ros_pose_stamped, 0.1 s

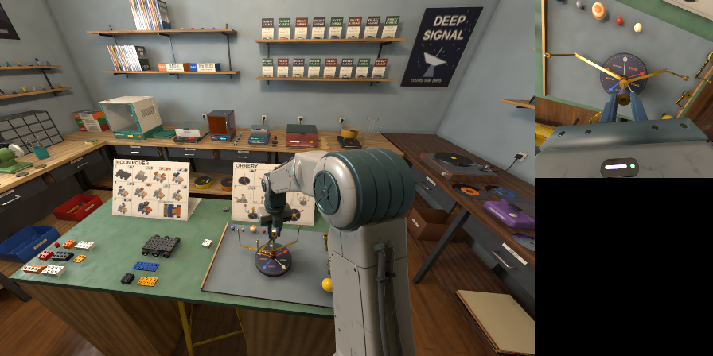R 509 157 168, 0 0 -100, 33 -94 0, 23. Base. Camera 13 155 717, 85 5 -53, 5 -100 0
pose: {position: {x: 0.5091, y: 0.1572, z: 0.1676}, orientation: {x: -0.986, y: -0.169, z: 0.001, w: 0.001}}
gripper: {position: 0.0229}
base: {forward: 0.0000, left: 0.0000, turn_left: 0.000}

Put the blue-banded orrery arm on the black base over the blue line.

pose: {position: {x: 0.5081, y: 0.1573, z: 0.1655}, orientation: {x: -0.985, y: -0.173, z: 0.001, w: 0.001}}
gripper: {position: 0.0000}
base: {forward: 0.0001, left: 0.0000, turn_left: 0.000}
